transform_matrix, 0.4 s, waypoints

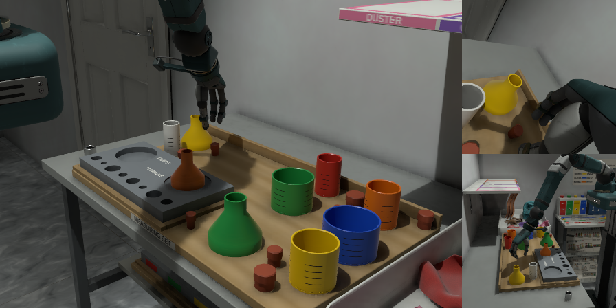R 636 302 117, 0 0 -100, 90 45 -1, 38, tips 15 20 124, 22 73 125, 4 74 125. Base. Camera -62 -587 477, 61 71 -37, 76 -65 1
matrix: -0.445 0.895 -0.005 0.636 0.895 0.445 -0.005 0.302 -0.002 -0.006 -1.000 0.117; gripper: 0.038; thumb: 0.015 0.020 0.124; index: 0.022 0.073 0.125; middle: 0.004 0.074 0.125
base: 0.000 0.000 0.000

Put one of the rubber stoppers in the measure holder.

matrix: -0.448 0.894 -0.001 0.655 0.894 0.448 0.001 0.316 0.001 -0.001 -1.000 0.074
